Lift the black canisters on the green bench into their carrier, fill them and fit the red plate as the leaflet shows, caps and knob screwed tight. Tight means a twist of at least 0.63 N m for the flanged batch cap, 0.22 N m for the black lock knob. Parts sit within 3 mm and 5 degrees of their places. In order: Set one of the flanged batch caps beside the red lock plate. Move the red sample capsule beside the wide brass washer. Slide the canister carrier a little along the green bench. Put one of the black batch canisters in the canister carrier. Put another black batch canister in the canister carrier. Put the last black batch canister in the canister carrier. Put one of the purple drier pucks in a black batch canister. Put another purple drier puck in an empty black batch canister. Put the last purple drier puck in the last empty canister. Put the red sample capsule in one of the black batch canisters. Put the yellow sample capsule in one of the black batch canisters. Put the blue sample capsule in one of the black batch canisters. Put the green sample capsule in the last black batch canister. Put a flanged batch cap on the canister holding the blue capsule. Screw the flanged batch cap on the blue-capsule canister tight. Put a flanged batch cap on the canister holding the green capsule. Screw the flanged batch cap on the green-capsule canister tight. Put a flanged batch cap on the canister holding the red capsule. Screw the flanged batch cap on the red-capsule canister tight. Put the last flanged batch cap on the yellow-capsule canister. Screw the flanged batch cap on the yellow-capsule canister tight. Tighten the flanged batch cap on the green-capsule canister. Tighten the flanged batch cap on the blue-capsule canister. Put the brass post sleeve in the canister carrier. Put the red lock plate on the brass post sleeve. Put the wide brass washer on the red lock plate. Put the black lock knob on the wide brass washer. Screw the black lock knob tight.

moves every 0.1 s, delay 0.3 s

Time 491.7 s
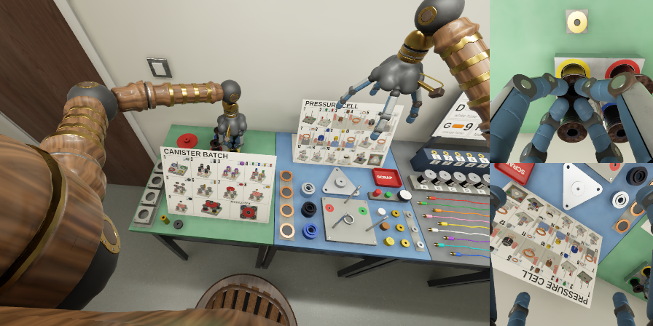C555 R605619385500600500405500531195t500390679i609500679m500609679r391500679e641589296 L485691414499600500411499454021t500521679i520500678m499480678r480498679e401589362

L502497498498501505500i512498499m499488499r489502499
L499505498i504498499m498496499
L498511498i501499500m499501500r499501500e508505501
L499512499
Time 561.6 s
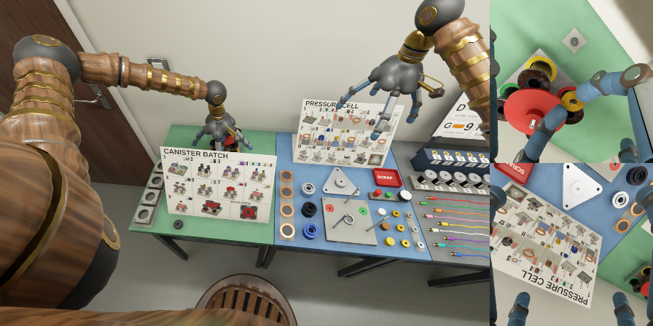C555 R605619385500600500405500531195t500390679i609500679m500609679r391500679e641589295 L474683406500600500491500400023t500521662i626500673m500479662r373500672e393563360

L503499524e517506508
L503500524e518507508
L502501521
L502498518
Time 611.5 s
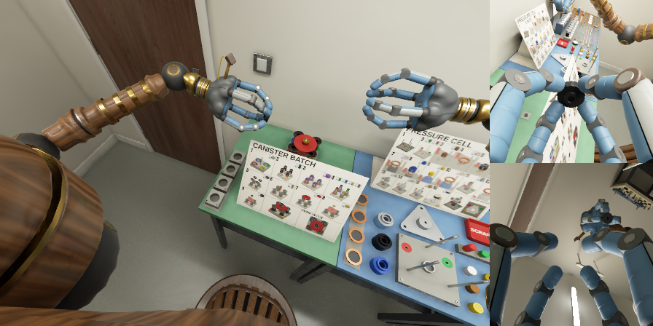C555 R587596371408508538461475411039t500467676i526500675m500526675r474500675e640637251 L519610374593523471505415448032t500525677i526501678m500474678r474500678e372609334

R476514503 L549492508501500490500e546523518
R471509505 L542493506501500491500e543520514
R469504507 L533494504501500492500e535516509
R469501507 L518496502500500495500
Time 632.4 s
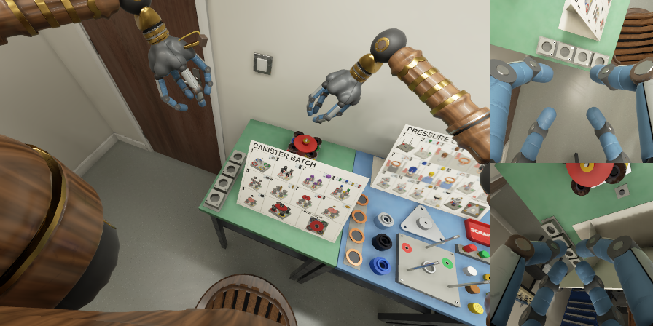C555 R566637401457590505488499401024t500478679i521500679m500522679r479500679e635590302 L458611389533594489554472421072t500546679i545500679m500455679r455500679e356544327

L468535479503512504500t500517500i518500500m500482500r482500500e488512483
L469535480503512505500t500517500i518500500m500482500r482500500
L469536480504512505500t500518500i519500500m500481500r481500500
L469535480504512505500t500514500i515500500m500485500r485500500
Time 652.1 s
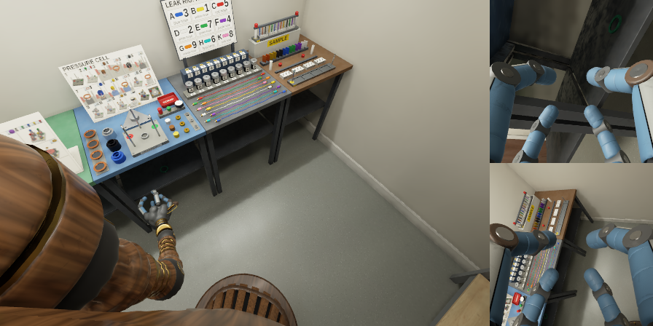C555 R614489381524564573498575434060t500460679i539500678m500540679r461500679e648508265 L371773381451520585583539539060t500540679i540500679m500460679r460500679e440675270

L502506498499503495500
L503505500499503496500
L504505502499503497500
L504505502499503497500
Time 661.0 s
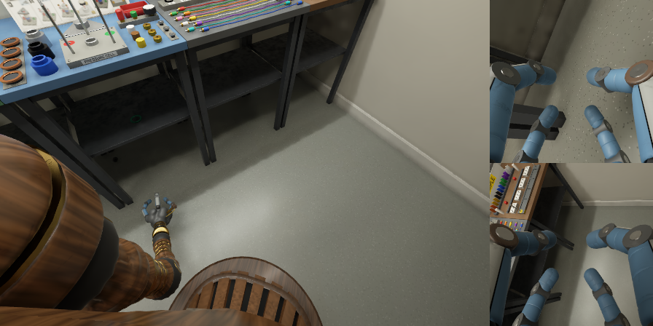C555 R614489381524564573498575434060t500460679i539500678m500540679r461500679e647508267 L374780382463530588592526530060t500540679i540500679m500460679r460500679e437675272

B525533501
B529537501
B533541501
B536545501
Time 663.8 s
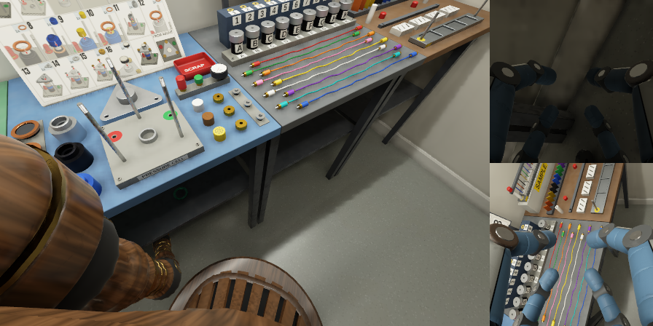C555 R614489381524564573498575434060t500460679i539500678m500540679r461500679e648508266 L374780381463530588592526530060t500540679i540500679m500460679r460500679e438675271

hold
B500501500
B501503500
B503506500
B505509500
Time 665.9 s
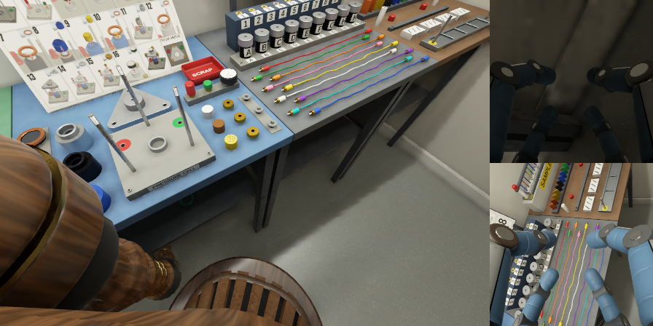C555 R614489381524564573499575434060t500460679i539500678m500540679r461500679e648508266 L374780380462529588591525532067t500544679i543500679m500457679r457500679e438675271

L497496495502497498500t500517500i518500500m500482500r482500500
L496496496503496498500t500517500i518500500m500482500r482500500
L496496496503496499500t500517500i519500500m500481500r481500500
L496496496503497499500t500517500i519500500m500481500r481500500
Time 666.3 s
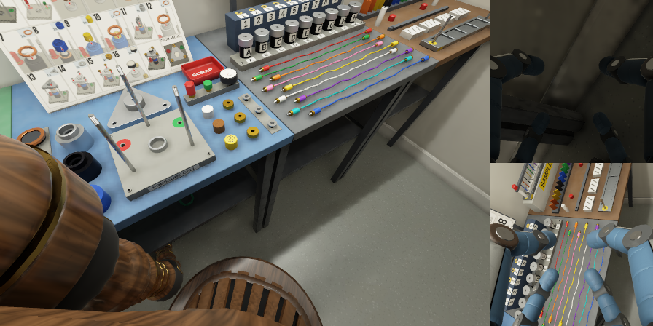C555 R614489381524564573498575434060t500460679i539500678m500540679r461500679e648508266 L372778379458527586590522537109t500565679i564500679m500436679r436500679e440675270

L496496496502496499500t500518500i518500500m500482500r482500500
L496496495502496499500t500516500i518500500m500482500r482500500
L497497495503497498500t500517499i518500499m500482499r482500499
L496496496503496498500t500515500i517500499m500483499r483500499
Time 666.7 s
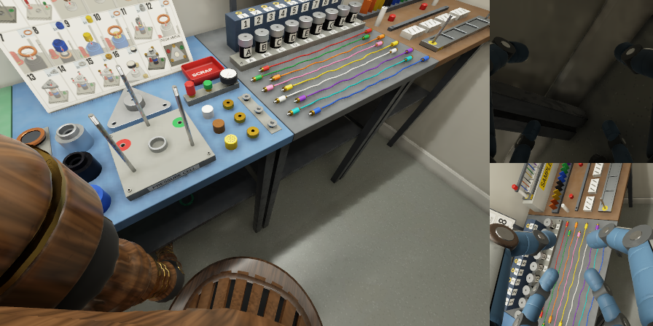C555 R614489381524564573499575434060t500460679i539500678m500540679r461500679e648508266 L370776377453525585588518543155t500588679i587500680m500413679r413500680e441675269

L496496496503496499500t500509500
L497496496502497499500t500505501
L496496496502497499500t500504499
L496496495503496499500t500502499
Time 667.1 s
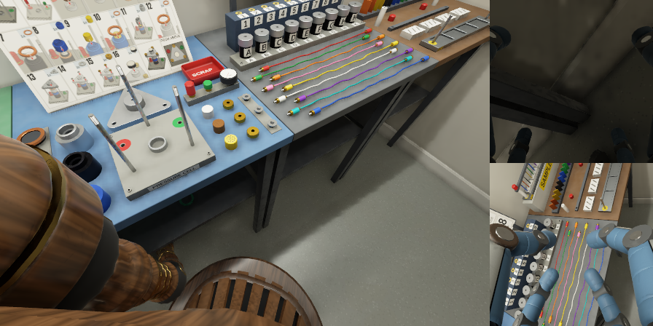C555 R614489381524564573498575434060t500460679i539500678m500540679r461500679e648508266 L368775375449522583586514549195t500607679i609500679m500391679r391500679e442675269

L496496495503496499500
L496496496502496499500
L496496496502496498500
L496497495503497498500
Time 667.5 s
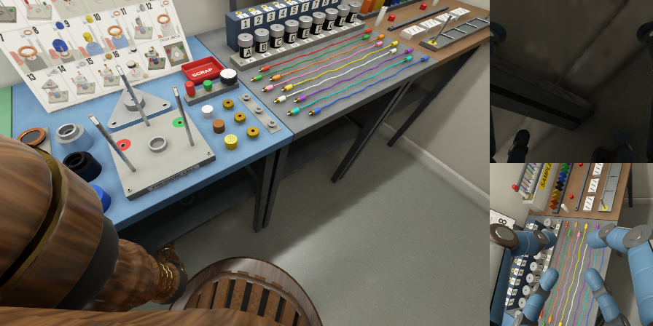C555 R614489381524564573498575434060t500460679i539500678m500540679r461500679e648508266 L366774373445520581584511554195t500610678i610500679m500390678r390500679e444675268

L496496495503497499500
L496496496503496499500
L496497496503496499500
L496497496502496499500
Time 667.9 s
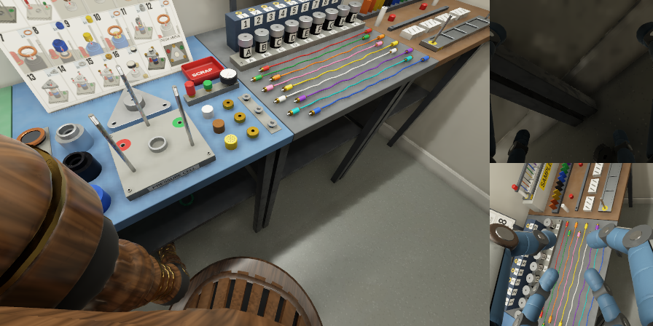C555 R614489381524564573498575434060t500460679i539500678m500540679r461500679e648508266 L364772371442519579581507558195t500610678i610500679m500390678r390500679e445675268

L497496497502496499500
L498497498503497498500
L498498498502497499500
L498499498501497499500
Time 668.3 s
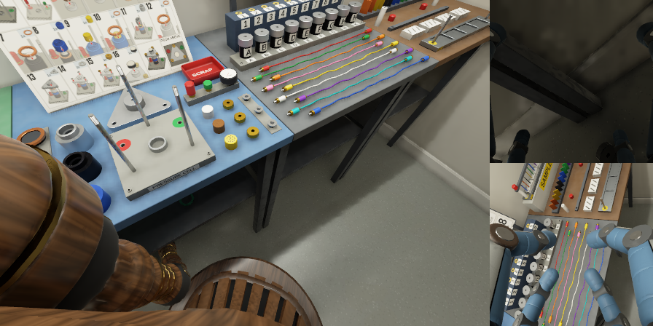C555 R614489381524564573498575434060t500460679i539500678m500540679r461500679e648508266 L363771369437517576577503563195t500610678i610500679m500390678r390500679e446675267

L497498497501497499500
L494498497501498500500
L492499497501498500500
L492500498500497500500
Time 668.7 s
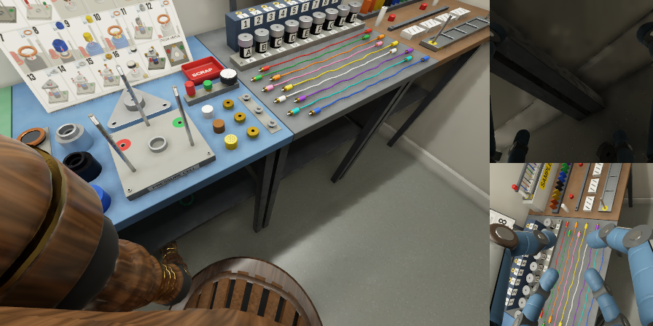C555 R614489381524564573498575434060t500460679i539500678m500540679r461500679e648508266 L361770368434516573574500567195t500610678i610500679m500390678r390500679e446675267

L493502498500497500500
L492502499500497500500
L493501499500497500500
L495500500
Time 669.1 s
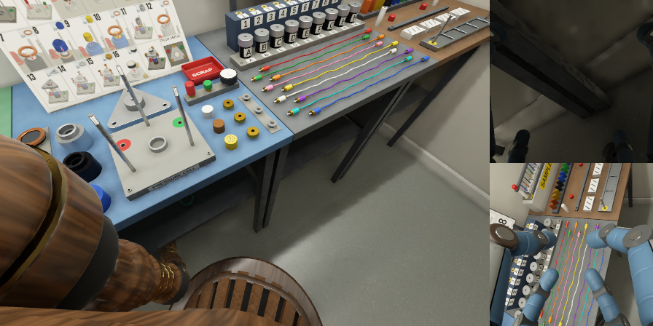C555 R614489381524564573498575434060t500460679i539500678m500540679r461500679e648508266 L358770367431516571572500570195t500610678i610500679m500390678r390500679e444675269

hold
hold
hold
hold
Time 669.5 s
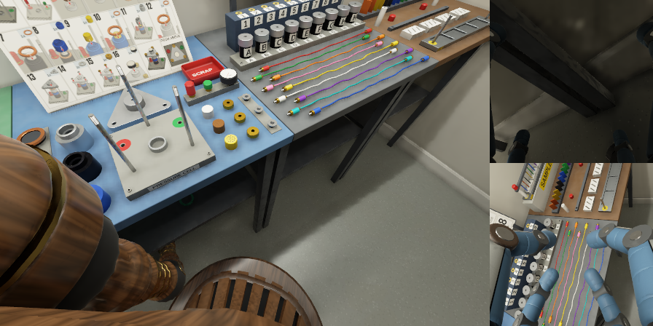C555 R614489381524564573498575434060t500460679i539500678m500540679r461500679e648508266 L356771367429516569570500571195t500610678i610500679m500390678r390500679e441675270

hold
L501500500
hold
L500500500
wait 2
L493497454504485505500
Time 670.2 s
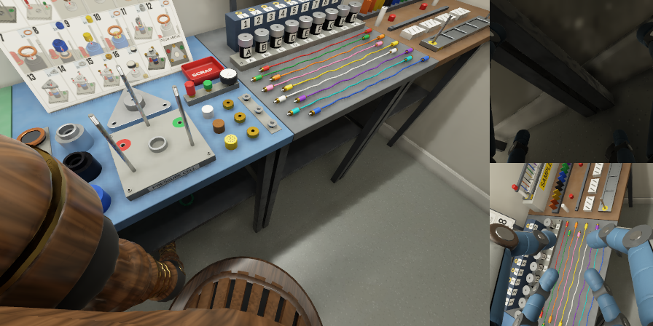C555 R614489381524564573498575434060t500460679i539500678m500540679r461500679e648508266 L356771367429516569570500571195t500610678i610500679m500390678r390500679e441675270

L487494408508470511500
L490495408507471511500t500500501
L492496449503483506500
L497497484501493502500
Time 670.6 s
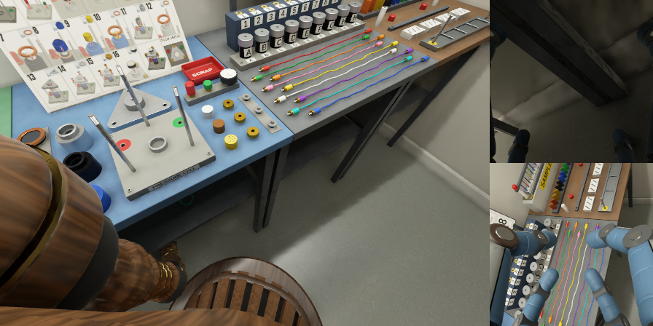C555 R614489381524564573498575434060t500460679i539500678m500540679r461500679e648508266 L353770348416507553553500585195t500610678i610500679m500390679r391500679e444675268

hold
hold
hold
hold
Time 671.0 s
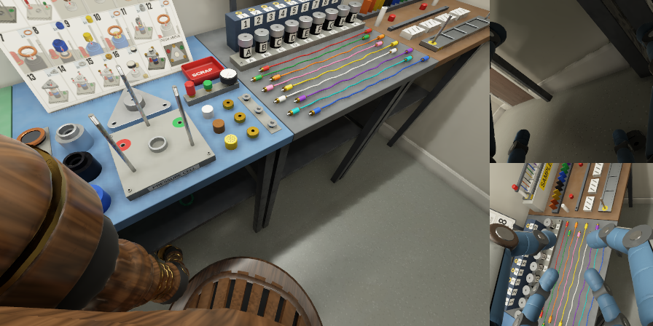C555 R614489381524564573498575434060t500460679i539500678m500540679r461500679e648508266 L351769334408501540540500592195t500610679i610500679m500390679r391500679e444675268

hold
hold
hold
hold
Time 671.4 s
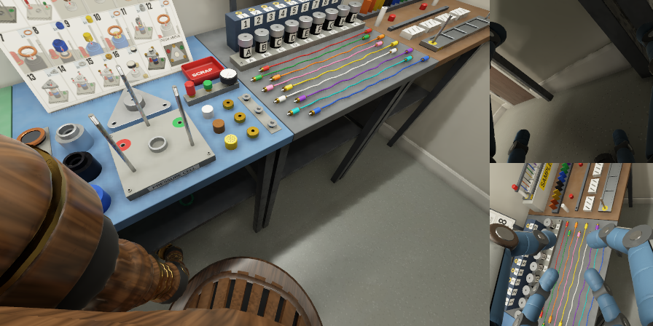C555 R614489381524564573498575434060t500460679i539500678m500540679r461500679e648508266 L351768334408501540540500592195t500610679i610500679m500390679r391500679e443675269

L500500500
hold
hold
hold
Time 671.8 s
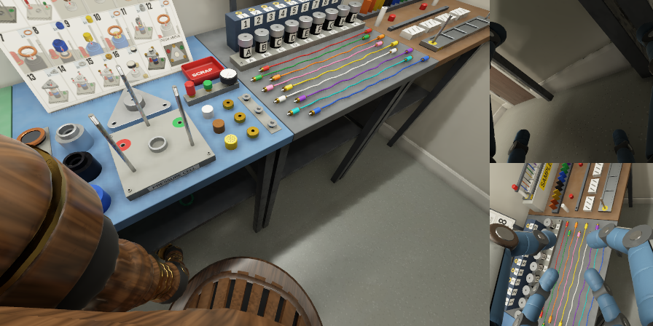C555 R614489381524564573498575434060t500460679i539500678m500540679r461500679e648508266 L351768334408501540540500592195t500610679i610500679m500390679r391500679e443675269

hold
hold
hold
hold
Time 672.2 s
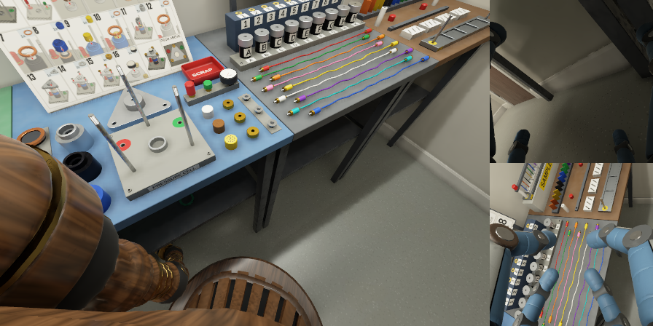C555 R614489381524564573498575434060t500460679i539500678m500540679r461500679e648508266 L351768334408501540540500592195t500610679i610500679m500390679r391500679e443675269

hold
hold
hold
hold
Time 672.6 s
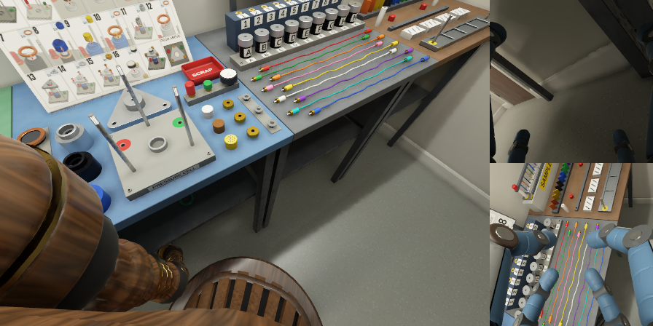C555 R614489381524564573498575434060t500460679i539500678m500540679r461500679e648508266 L351768334408501540540500592195t500610679i610500679m500390679r391500679e443675269

hold
hold
hold
hold
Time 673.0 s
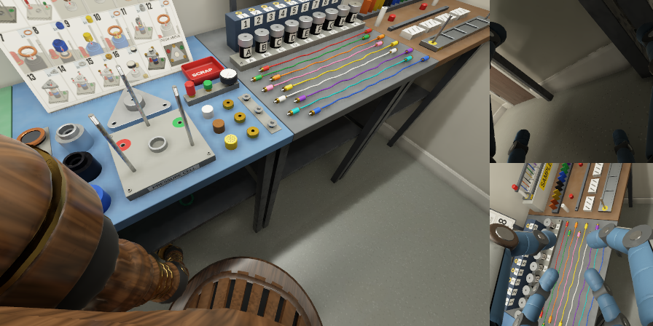C555 R614489381524564573498575434060t500460679i539500678m500540679r461500679e648508266 L351768334408501540540500592195t500610679i610500679m500390679r391500679e443675269

hold
hold
hold
hold
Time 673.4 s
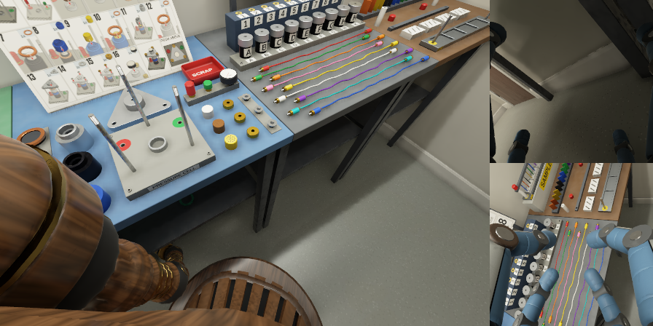C555 R614489381524564573498575434060t500460679i539500678m500540679r461500679e648508266 L351768334408501540540500592195t500610679i610500679m500390679r391500679e443675269

hold
hold
hold
hold
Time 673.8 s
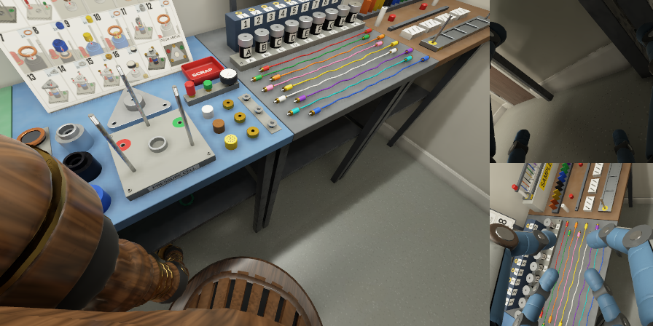C555 R614489381524564573498575434060t500460679i539500678m500540679r461500679e648508266 L351768334408501540540500592195t500610679i610500679m500390679r391500679e443675269

hold
hold
hold
hold
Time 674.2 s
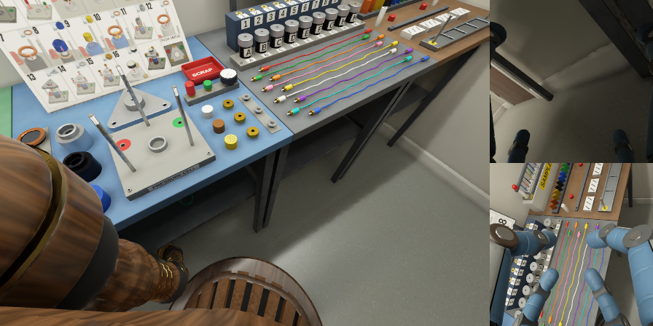C555 R614489381524564573498575434060t500460679i539500678m500540679r461500679e648508266 L351768334408501540540500592195t500610679i610500679m500390679r391500679e443675269

hold
hold
hold
hold
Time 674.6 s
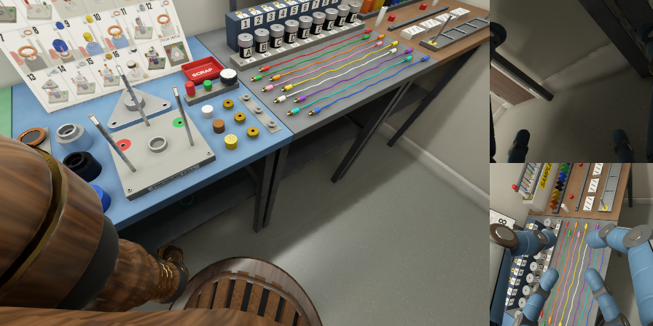C555 R614489381524564573498575434060t500460679i539500678m500540679r461500679e648508266 L351768334408501540540500592195t500610679i610500679m500390679r391500679e443675269

hold
hold
hold
hold
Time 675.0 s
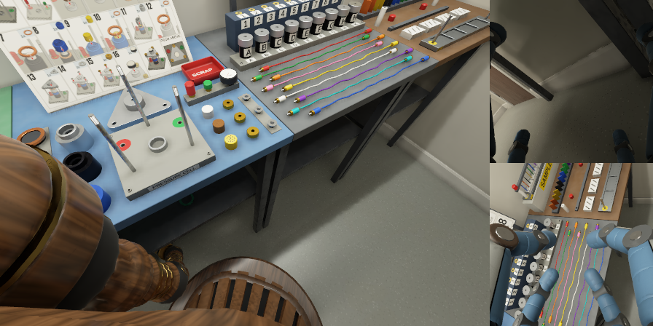C555 R614489381524564573498575434060t500460679i539500678m500540679r461500679e648508266 L351768334408501540540500592195t500610679i610500679m500390679r391500679e443675269

L505501506500504500500t500498500i498500500m500502500r502500500
L510502513499508499500t500492500i492500500m500508500r507500500
L512502515499509498500t500488500i488500500m500513500r512500500
L512502515499509499500t500490500i488500500m500512500r511500500
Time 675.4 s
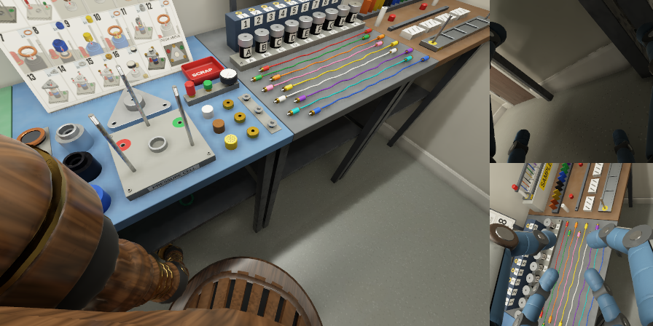C555 R614489381524564573498575434060t500460679i539500678m500540679r461500679e648508266 L351769335409501542542500591195t500609679i609500679m500391679r391500679e443675269

L513503515499509499500t500492500i488500500m500512500r511500500
L512502516499510498500t500495500i488500500m500512500r511500500
L512502515498510498500t500495500i488500500m500512500r511500500
L512502515498509499500t500494499i488500500m500512500r511500500
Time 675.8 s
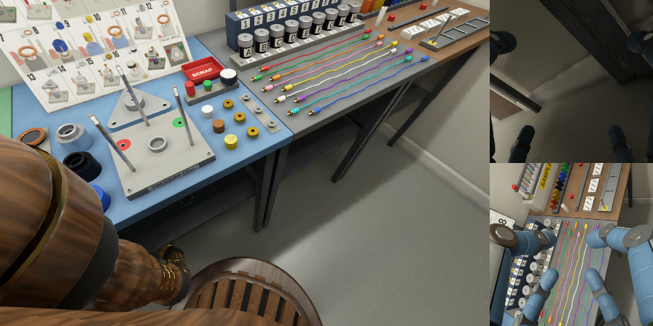C555 R614489381524564573498575434060t500460679i539500678m500540679r461500679e648508266 L357770343416503554554501584171t500596679i594500679m500406679r405500679e446675267

L513503515499509499500t500492499i488500500m500512500r511500500
L512503515499510498500t500491500i488500500m500512500r511500500
L512503516499510498500t500491500i488500500m500512500r511500500
L512502515499509499500t500491500i488500500m500512500r512500500
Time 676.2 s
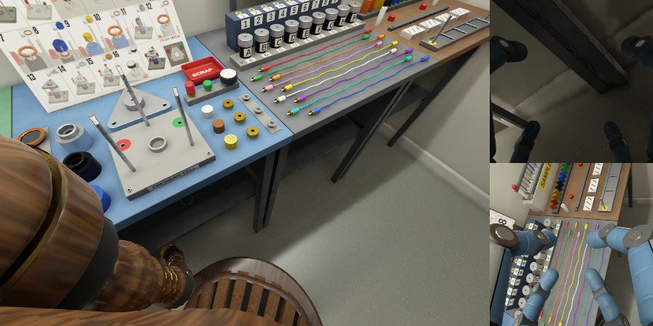C555 R614489381524564573498575434060t500460679i539500678m500540679r461500679e648508266 L363771350424506565565502576147t500588679i579500679m500421679r419500679e448675266

L512502516499509499500t500491500i488500500m500512500r512500500
L512502516499510498500t500491500i488500500m500512500r512500500
L511502515499510498500t500490500i488500500m500512500r512500500
L512503515499509499500t500489500i488500500m500512500r512500500
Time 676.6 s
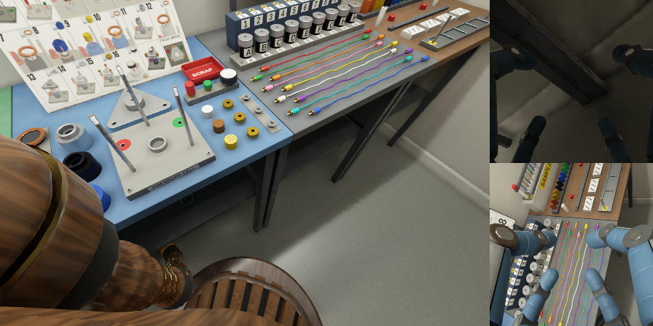C555 R614489381524564573498575434060t500460679i539500678m500540679r461500679e648508266 L369772357434509575575501566121t500576679i565500679m500436679r433500679e447675265

L512502516499509499500t500488500i488500500m500512500r513500500
L511502516498510498500t500488500i488500500m500512500r513500500
L510502515498509498500t500488500i488500500m500512500r513500500
L509502513499508499500t500488500i488500500m500512500r513500500
